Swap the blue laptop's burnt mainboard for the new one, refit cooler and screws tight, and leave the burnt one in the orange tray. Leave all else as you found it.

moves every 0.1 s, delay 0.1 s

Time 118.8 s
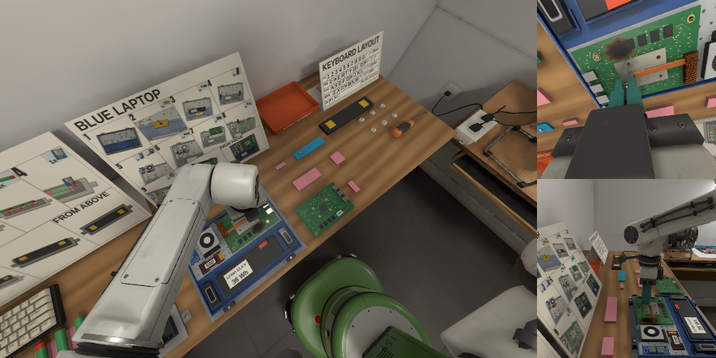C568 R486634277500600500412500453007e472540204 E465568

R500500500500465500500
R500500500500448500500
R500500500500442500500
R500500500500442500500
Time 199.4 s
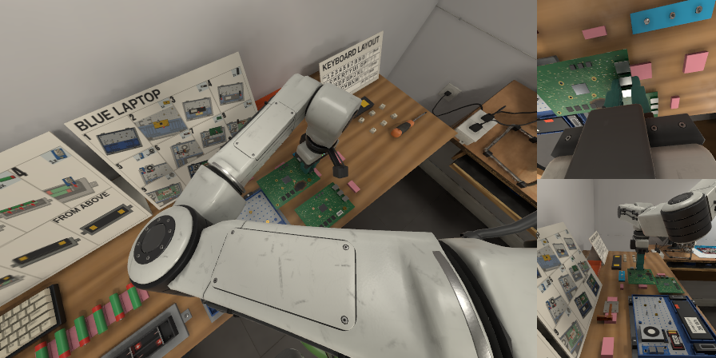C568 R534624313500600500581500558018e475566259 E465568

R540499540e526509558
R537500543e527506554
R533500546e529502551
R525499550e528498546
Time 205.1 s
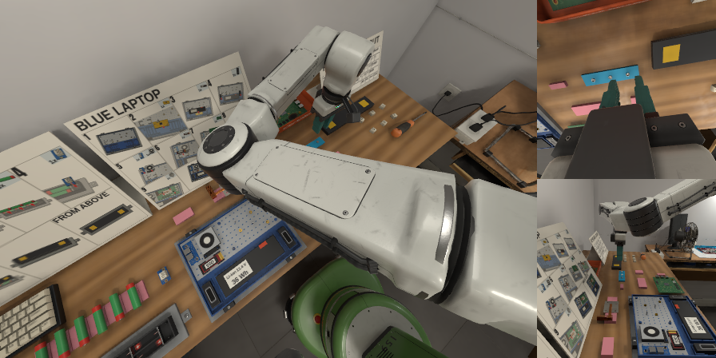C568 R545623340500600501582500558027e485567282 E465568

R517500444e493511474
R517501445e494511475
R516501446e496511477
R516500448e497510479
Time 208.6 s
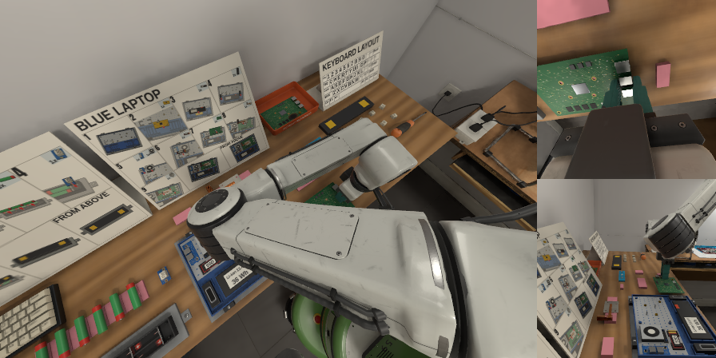C568 R559639291500600500582500558019e482576261 E465568

hold
hold
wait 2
R500492500
R499484500
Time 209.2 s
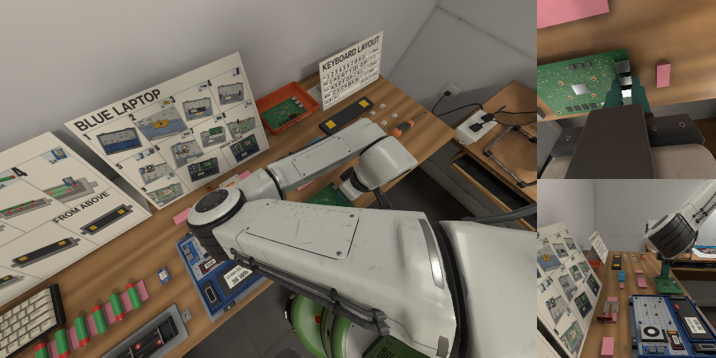C568 R559638291500600500582500558018e482576261 E465568

R493474499
R484469496
R466475494e475467476
R451487491
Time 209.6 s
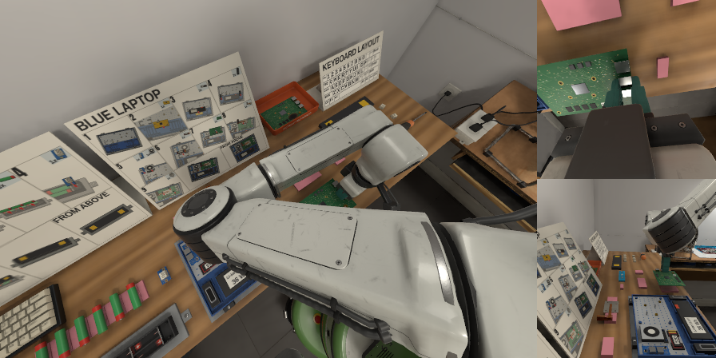C568 R552627290500600500582500558018e476568257 E465568

R443495490
R442498489
R442499490
R444500490e492459449
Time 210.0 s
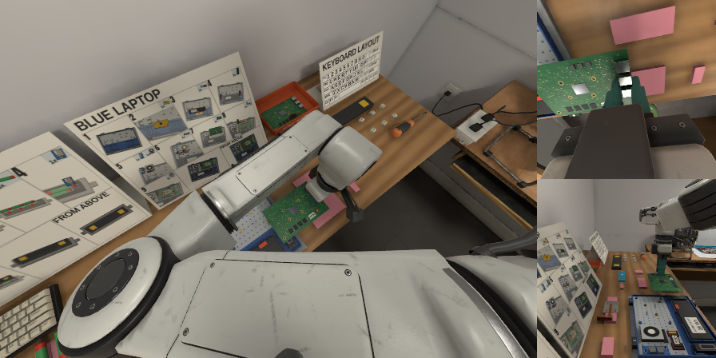C568 R529626285500600500582500558018e467550232 E465568

R448500490e497463458
R453500491e501472463
R459500493e507491463
R464501494e509500468
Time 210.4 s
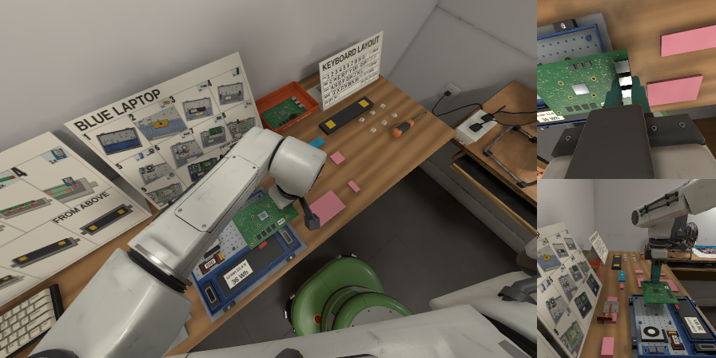C568 R509626282500600500582500558018e468540215 E465568

R472504495
R479506496500500501500
R487508498
R493508499
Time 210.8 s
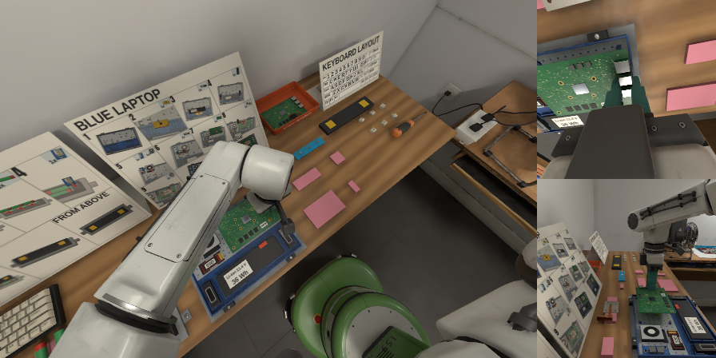C568 R499628280500600500582500558018e470540209 E465568

R498506500
R500502500
hold
hold
hold
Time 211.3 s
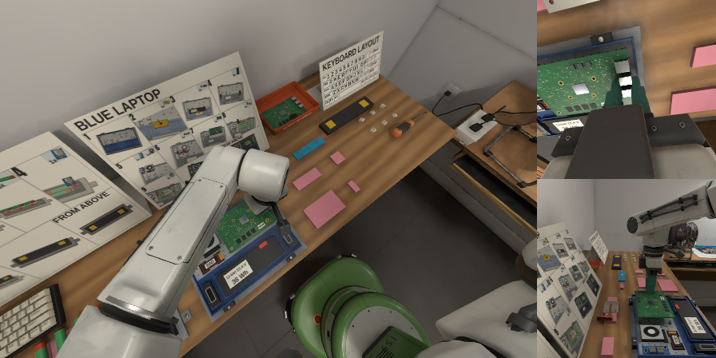C568 R499630280500600500582500558018e470540209 E465568

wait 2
R500502500
R500505500
R501507500
R501507500500499500500
R500507500
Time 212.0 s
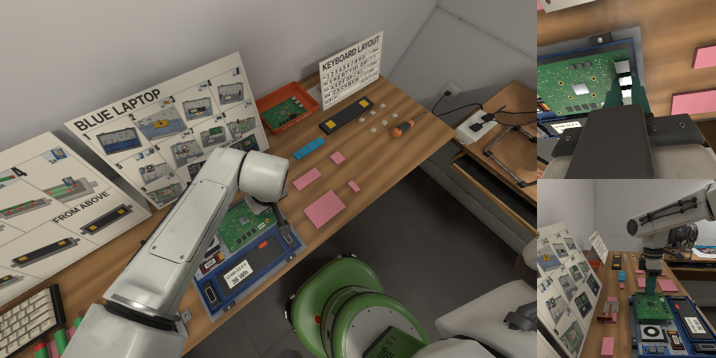C568 R499632280500600500581500558018e470542209 E465568

R500507500
R500506500
R500505500
R500503500
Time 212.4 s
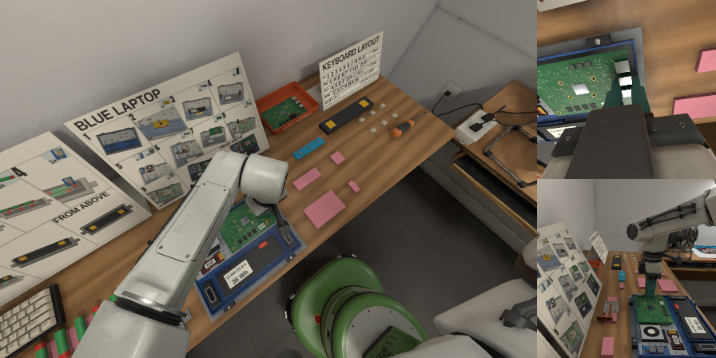C568 R499635280500600500581500558018e471544210 E465568

hold
hold
R500501500500500500514
R500501500500500500509
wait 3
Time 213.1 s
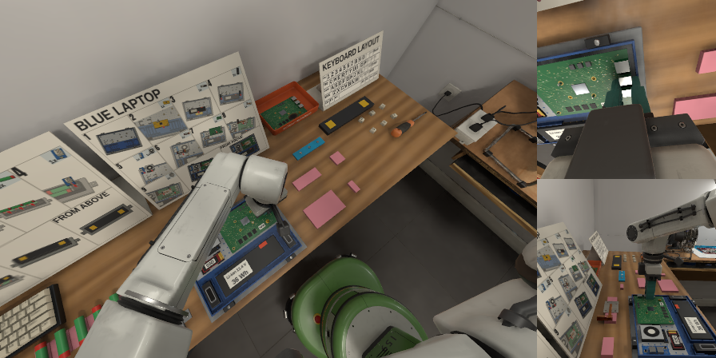C568 R499636280500600500581500558023e471545210 E465568

hold
R500497500
R500493500
R500489500
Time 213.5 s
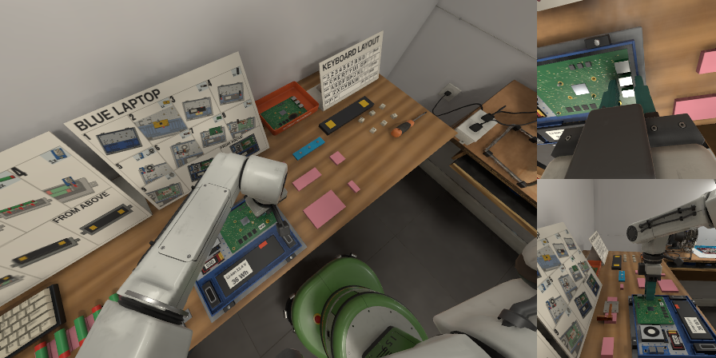C568 R499635280500600500581500558027e471544209 E465568

R501488500
R501490500
hold
R500498499
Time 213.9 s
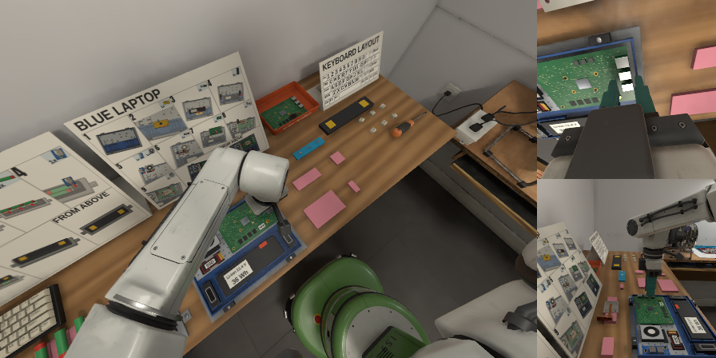C568 R499631280500600500581500558027e470542209 E465568

hold
hold
R496494503500500500540
R491488507500500500540
